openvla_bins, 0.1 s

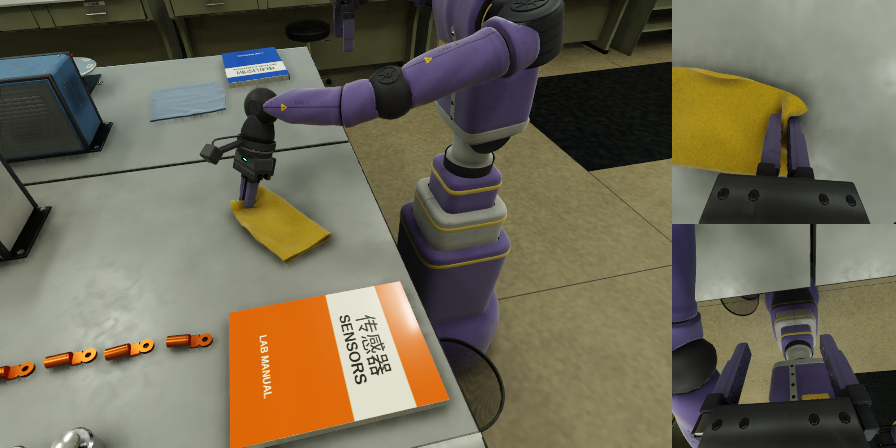R 14 -339 710, 3 73 68, -20 -66 72, 68. L -171 -46 753, -24 90 37, -69 -43 58, 6. Camera 495, -3 -73 -68

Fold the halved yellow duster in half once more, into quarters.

128 128 128 128 128 128 255 131 123 117 132 129 128 1
